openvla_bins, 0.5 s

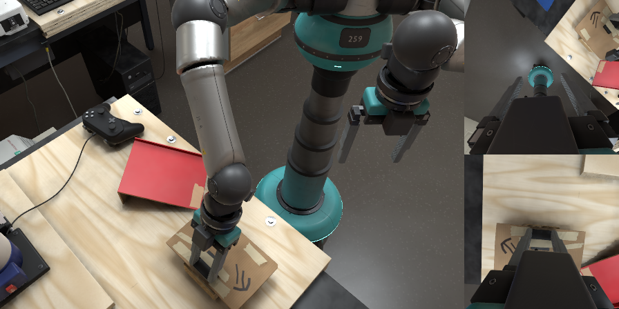R -55 217 738, -22 76 61, -72 -55 42, 39. L 230 1 642, 0 60 80, -100 1 -1, 80. Camera 782, 0 -60 -80

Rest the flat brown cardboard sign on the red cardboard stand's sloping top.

99 67 121 137 91 103 94 128 128 128 128 128 128 255
